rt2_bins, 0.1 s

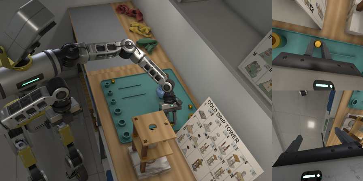R 404 4 361, 0 0 -100, 0 100 0, 110. L 463 556 44, 46 -18 -87, -37 -93 0, 25. Base. Camera 1059 -234 1205, -54 48 -69, 63 77 4

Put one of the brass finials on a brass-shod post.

0 128 128 128 128 128 128 0 128 128 137 128 128 128 211 128 128 128
